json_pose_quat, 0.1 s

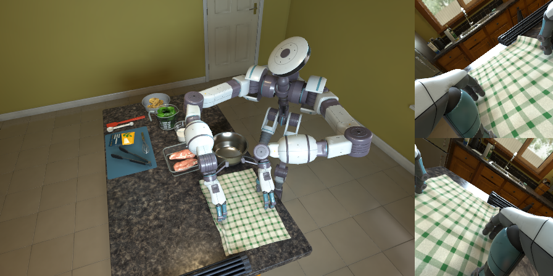R 937 -68 27, 1 1 -100, 75 66 1, 84, tips 21 6 153, 30 111 155, 6 111 155. L 777 109 26, 2 2 -100, -75 -66 -2, 90, tips 21 -3 153, 30 -113 154, 5 -113 154. Camera 1636 254 1156, -67 -36 -65, -45 89 -3
{"right": {"position": [0.937, -0.068, 0.027], "rotation": [0.001, 0.414, 0.910, 0.008], "gripper": 0.084, "thumb": [0.021, 0.006, 0.153], "index": [0.030, 0.111, 0.155], "middle": [0.006, 0.111, 0.155]}, "left": {"position": [0.777, 0.109, 0.026], "rotation": [0.011, -0.912, 0.410, -0.005], "gripper": 0.090, "thumb": [0.021, -0.003, 0.153], "index": [0.030, -0.113, 0.154], "middle": [0.005, -0.113, 0.154]}}

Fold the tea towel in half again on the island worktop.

{"right": {"position": [0.937, -0.068, 0.022], "rotation": [0.002, 0.414, 0.910, 0.008], "gripper": 0.085, "middle": [0.006, 0.110, 0.155]}, "left": {"position": [0.776, 0.110, 0.021], "rotation": [0.011, -0.912, 0.410, -0.007]}}
